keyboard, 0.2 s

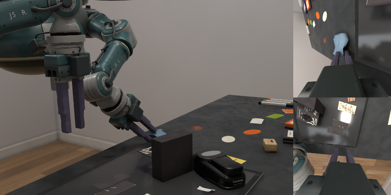R -150 172 614, 0 100 1, -57 0 -82, 24. L 0 267 836, 51 67 55, -38 74 -55, 18. Camera 300, -1 20 98, 100 3 0

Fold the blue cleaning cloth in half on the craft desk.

L> a4 r4 s5 k1 j1
